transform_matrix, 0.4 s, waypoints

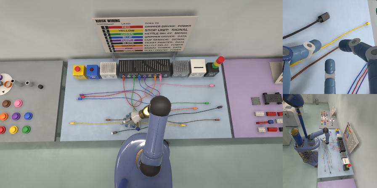R 302 155 72, -27 78 -57, 71 56 43, 32, tips 0 -24 147, 21 12 147, -21 12 147. Base. Camera 189 39 1264, 26 0 -97, -3 -100 0
matrix: -0.648 0.711 -0.272 0.302 0.285 0.558 0.779 0.155 0.706 0.427 -0.565 0.072; gripper: 0.032; thumb: 0.000 -0.024 0.147; index: 0.021 0.012 0.147; middle: -0.021 0.012 0.147
base: 0.000 0.000 0.000

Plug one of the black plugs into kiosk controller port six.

matrix: -0.703 0.543 -0.459 0.257 0.134 0.735 0.664 0.192 0.698 0.406 -0.590 0.042; index: 0.021 0.012 0.146
